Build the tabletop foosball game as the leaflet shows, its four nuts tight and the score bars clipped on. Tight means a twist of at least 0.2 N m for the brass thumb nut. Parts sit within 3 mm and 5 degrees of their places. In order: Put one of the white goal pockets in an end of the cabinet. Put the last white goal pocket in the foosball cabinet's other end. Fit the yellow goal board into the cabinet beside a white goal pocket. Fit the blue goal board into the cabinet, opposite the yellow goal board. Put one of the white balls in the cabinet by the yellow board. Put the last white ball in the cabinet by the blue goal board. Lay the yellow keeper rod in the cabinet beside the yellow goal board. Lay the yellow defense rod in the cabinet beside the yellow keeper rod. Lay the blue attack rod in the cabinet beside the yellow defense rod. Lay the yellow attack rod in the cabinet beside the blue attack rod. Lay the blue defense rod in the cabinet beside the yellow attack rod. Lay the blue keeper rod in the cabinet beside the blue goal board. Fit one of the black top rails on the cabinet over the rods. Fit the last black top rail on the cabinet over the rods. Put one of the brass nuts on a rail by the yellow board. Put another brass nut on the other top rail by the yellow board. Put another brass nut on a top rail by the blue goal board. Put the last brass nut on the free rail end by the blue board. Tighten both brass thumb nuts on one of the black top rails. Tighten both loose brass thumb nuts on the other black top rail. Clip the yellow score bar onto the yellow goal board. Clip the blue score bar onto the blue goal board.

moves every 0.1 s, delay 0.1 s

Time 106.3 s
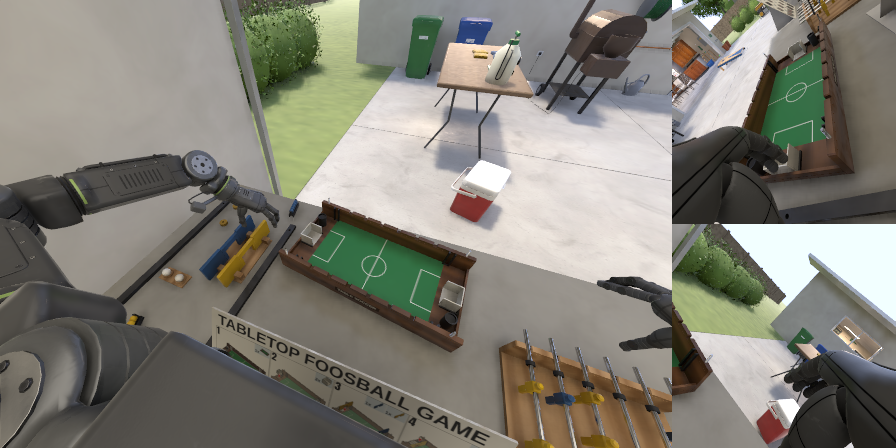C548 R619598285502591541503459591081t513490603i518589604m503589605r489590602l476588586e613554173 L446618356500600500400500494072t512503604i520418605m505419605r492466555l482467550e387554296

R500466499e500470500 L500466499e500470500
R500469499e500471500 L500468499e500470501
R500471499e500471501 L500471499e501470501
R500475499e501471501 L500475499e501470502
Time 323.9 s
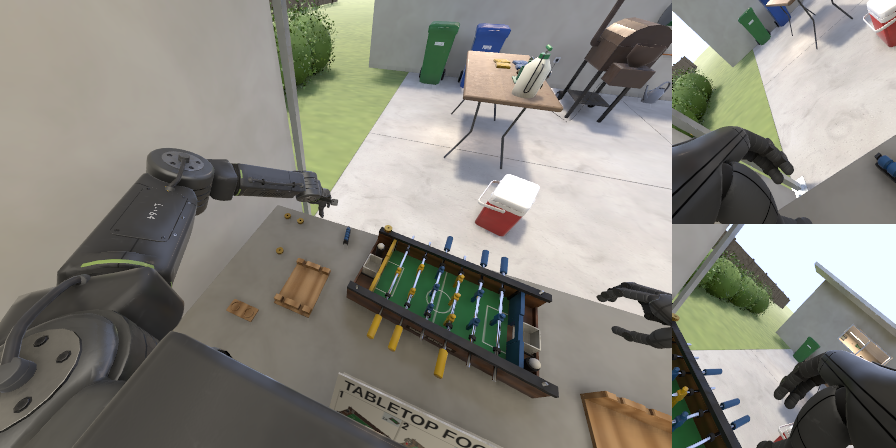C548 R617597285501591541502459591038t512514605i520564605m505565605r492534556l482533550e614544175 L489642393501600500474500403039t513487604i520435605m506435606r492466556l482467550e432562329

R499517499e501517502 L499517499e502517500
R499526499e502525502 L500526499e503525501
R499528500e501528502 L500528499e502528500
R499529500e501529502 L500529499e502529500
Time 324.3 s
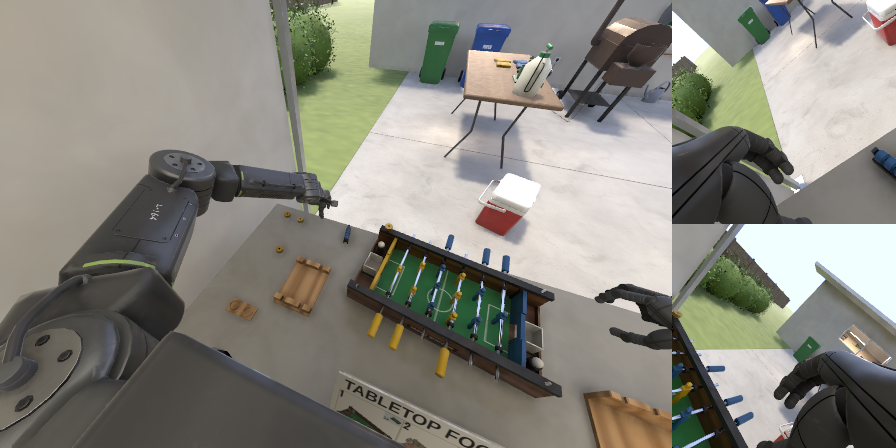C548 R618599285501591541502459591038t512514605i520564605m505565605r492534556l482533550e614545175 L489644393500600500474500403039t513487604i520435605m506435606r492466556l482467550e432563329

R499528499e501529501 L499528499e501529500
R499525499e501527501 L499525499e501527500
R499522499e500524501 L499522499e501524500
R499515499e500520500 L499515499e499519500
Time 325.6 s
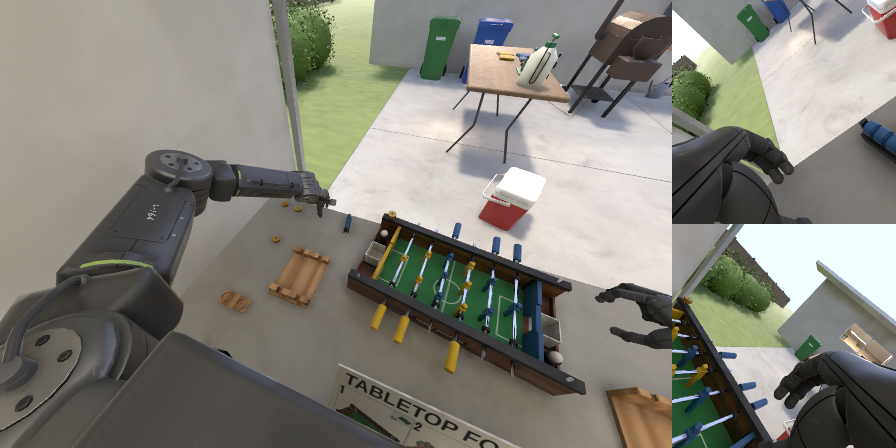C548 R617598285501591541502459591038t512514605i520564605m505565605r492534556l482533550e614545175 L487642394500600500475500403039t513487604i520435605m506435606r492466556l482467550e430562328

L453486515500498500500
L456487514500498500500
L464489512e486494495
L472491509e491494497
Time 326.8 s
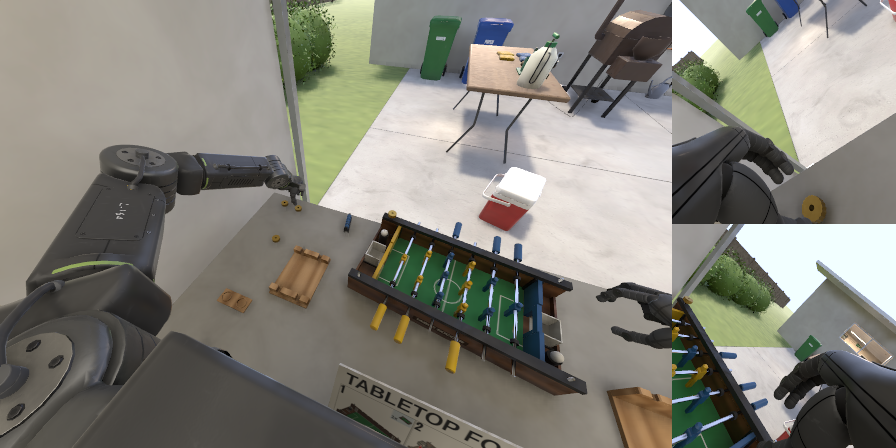C548 R617598285501591541502459591038t512514605i520564605m505565605r492534556l482533550e614545175 L465636402500600500478500402039t513487604i520435605m506435606r492466556l482467550e420558325

L495527506499500501500
L496533506
L497533504
L498529502
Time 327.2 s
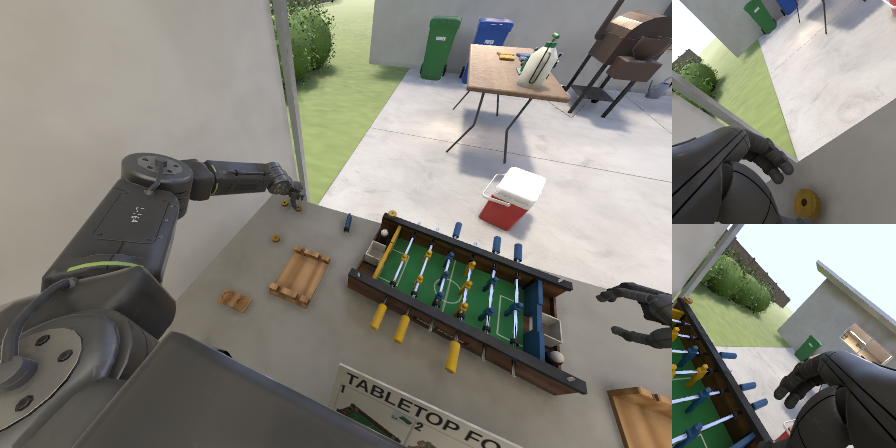C548 R618598285501591541502459591038t512514605i520564605m505565605r492534556l482533550e614545175 L464644404500600499478499402040t513487604i520435605m506434606r492466556l482467550e423562326

L498521500
L498512499
L499505499
hold
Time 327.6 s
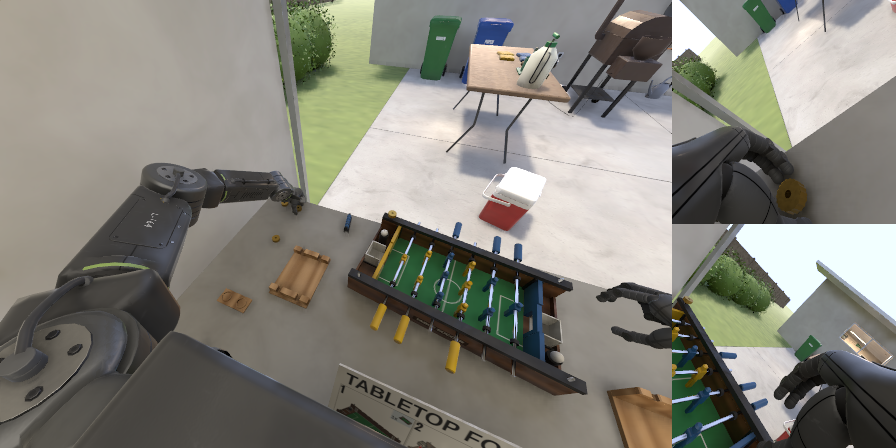C548 R617598285501591541502459591038t512514605i520564605m505565605r492534556l482533550e614545175 L464651404500600499478499402039t513487604i520435605m506435605r492466556l482467550e427567326

hold
hold
L501501498i500499500
L502501497
L502501497500500499500m500499500
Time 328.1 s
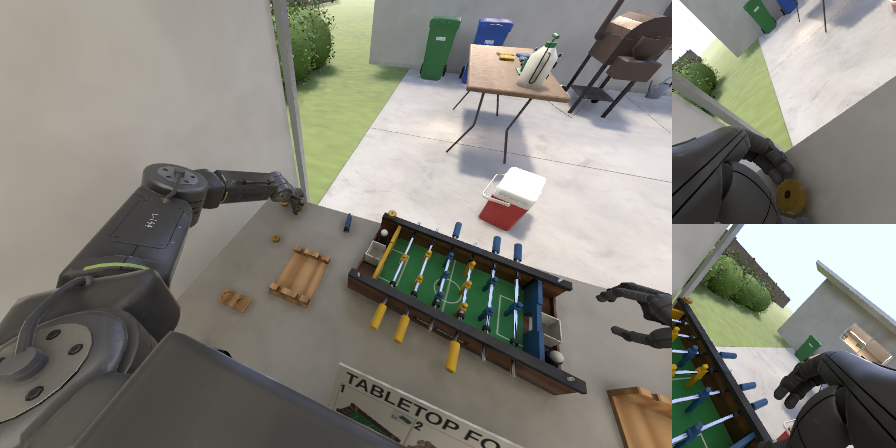C548 R618598285501591541502459591038t512514605i520564605m505565605r492534556l482533550e614545175 L464651405500600500478500402039t513487604i520435605m505435605r492466556l482467550e427568326

hold
hold
hold
L500500499t500498500i500502500m500502500
Lt500492500i500508500m500508500
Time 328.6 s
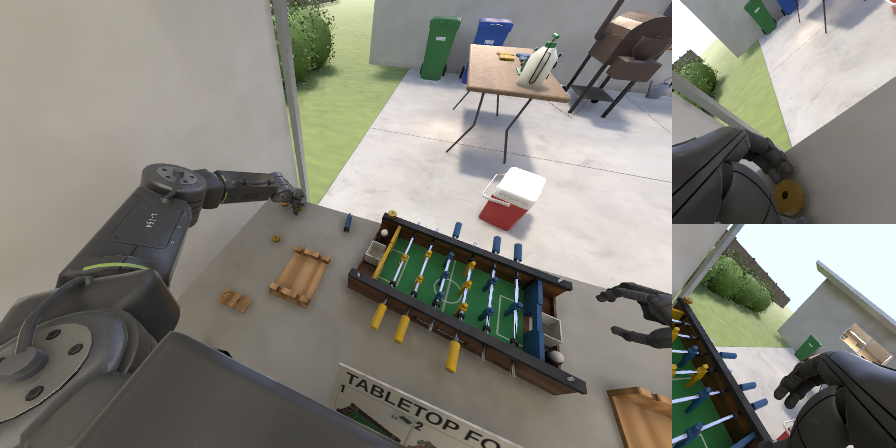C548 R618598285501591541502459591038t512514605i520564605m505565605r492534556l482533550e614545175 L465651404500600500478500402040t512486604i520434605m505434605r492466556l482467550e427568326

L500499499t500497500i500504500m500504500
Lt501485497i499507499m500506498r500500499l501500499
Lt503472491i498513497m500512496r500500497l501500498
L500499499t504465485i498517495m499516494
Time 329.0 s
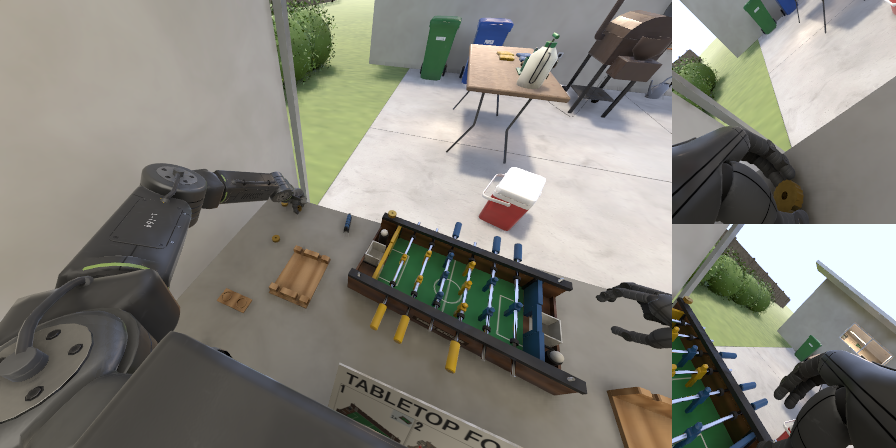C548 R617598285501591541502459591038t512514605i520564605m505565605r492534556l482533550e614545175 L465651404500600500478500402023t513477603i520441605m505441604r492466555l482467550e427568326

L500498499t503473488l500500498
L501496499t502477490m499517494r500500498l500500498
L500495499t500485495i499506499m501515495r500500498
L500492498t500486495r500500498l501500498
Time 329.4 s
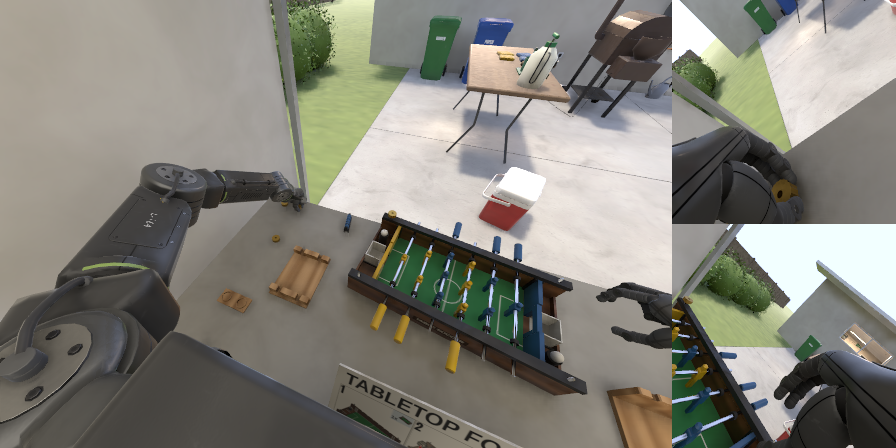C548 R617598285501591541502459591038t512514605i520564605m505565605r492534556l482533550e614545175 L465650404500600500478500402014t514471602i519447603m504441605r492466552l482467547e427567326

L499483498t500487495i500504499m501513495r499500498e495489501
L500472495500502500500t500488496i500502499m500509497r499500498l500500498e489480499
L507458483500507500500t499491497i499500500m500508498r500500498l500500498
L516450468500513500500t499493498i499499500m500509497r500499498
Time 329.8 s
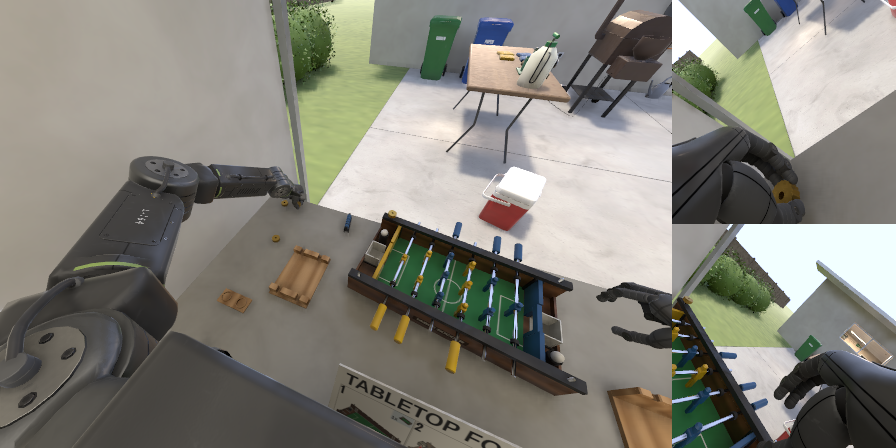C548 R617597285501591541502459591038t512514605i520564605m505565605r492534556l482533550e614544174 L465644403500600500477500403015t513472603i520447604m505442605r492466550l482467545e425564326

L526454451500519500500t499491497i499500500l500499499
L534464439500524500500t500490497i500502500m500511496
L539472433499527500500t501486495i500504499m500512495r500499499
L542475431499529500500t501484494m500513495l500499499e483485489
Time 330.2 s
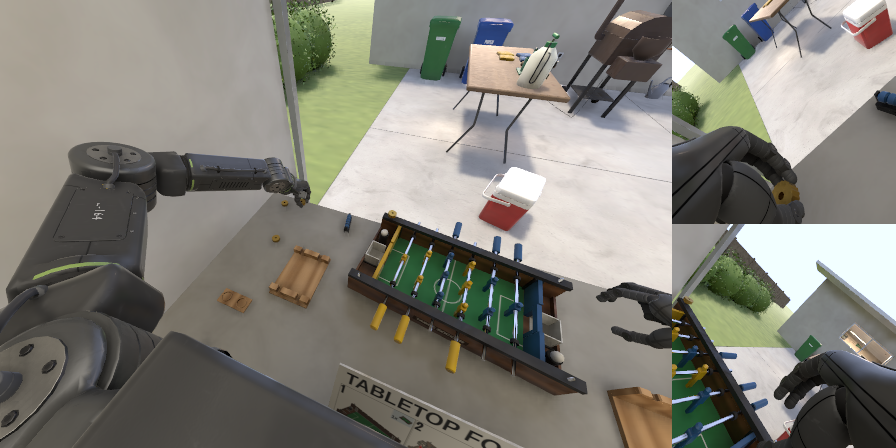C548 R617597285501591541502459591038t512514605i520564605m505565605r492534556l482533550e614544175 L473631389500600501457501410016t513473603i520447604m505442605r492465548l482466544e414555322

L543476430499529500500t501483494i499505499m500515495
L543477428499530500500m500514495r500499499
L543477427499530499500
L543477426499530499500t500486495i499503499m500512495
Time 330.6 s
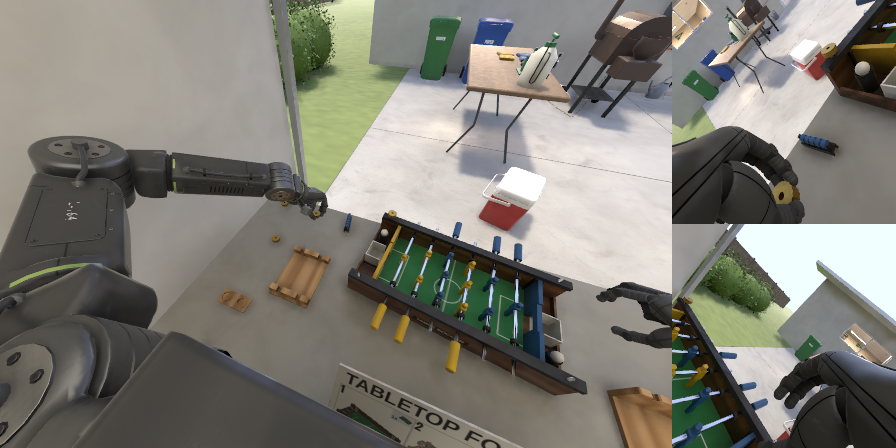C548 R617598285501591541502459591038t512514605i520564605m505565605r492534556l482533550e614545175 L487623366499600501431500428015t513473603i520448604m505442605r492464547l482465543e409551319

L543476427499529499500t500488496i500501499m500510496e508488504
L543476427499529500500t500491498i500499500m500509497e514485508
L542476429499529500500t500492498
L541479432499529500500t500492498
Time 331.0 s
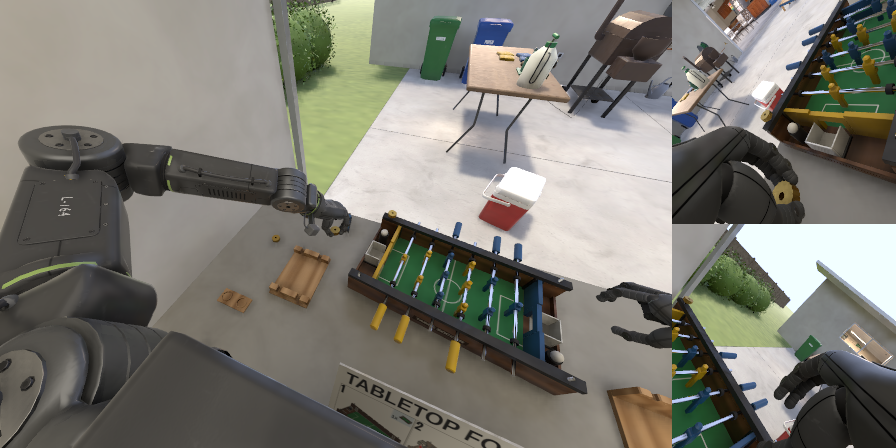C548 R618598285501591541502459591038t512514605i520564605m505565605r492534556l482533550e614545175 L501615343500600501412500453016t512473604i520448604m506442605r492464547l482465543e410548319

L536493440499525500500t500493498m499508497
L529508451499520500500i499499500
L519521468499513500500t500493498
L509525482m500509497
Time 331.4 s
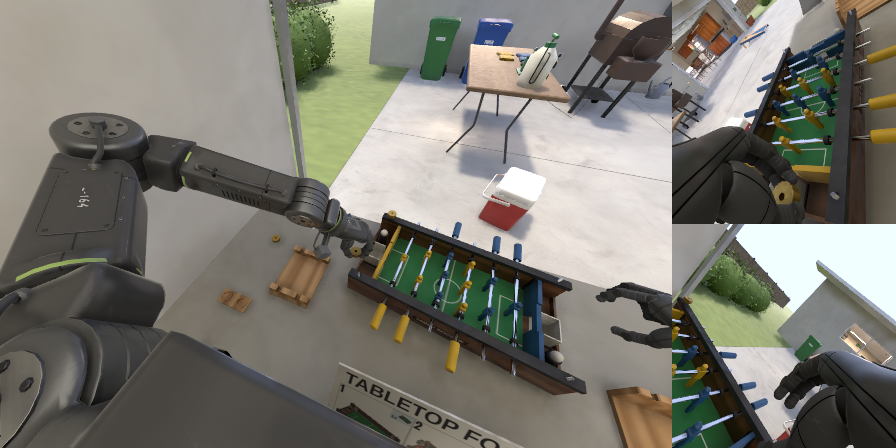C548 R617598285501591541502459591038t512514605i520564605m505565605r492534556l482533550e614545175 L512614325500600501402500478017t512474604i520446605m505442605r492464547l482465543e417545324

L503520492499503499500t500491498i500502500m500510497
Lt500490497m500510496
hold
Lt500490497i500501500m500508497
